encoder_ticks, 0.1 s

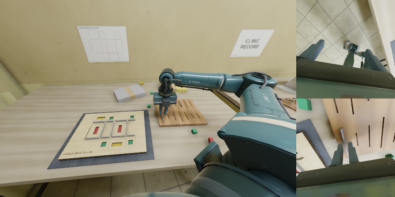R joints 95 75 -95 115 -89 90 72, 391 -345 50, 0 0 -100, -52 -85 0, 15. L joints 73 79 -55 118 -84 108 -124, 360 369 127, 0 0 -100, 30 -95 0, 110. Torso joints 327. Base. Head -34 35. Camera 102 -50 423, 68 -46 -57, -56 -83 0
3133,2902,967,3361,1038,3068,2862,15,2882,2950,1420,3388,1090,3272,633,110,327,0,0,2048,1658,2441

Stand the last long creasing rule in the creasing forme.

3116,2903,960,3361,1024,3048,2864,15,2882,2951,1420,3388,1090,3272,633,110,327,0,0,2048,1658,2441
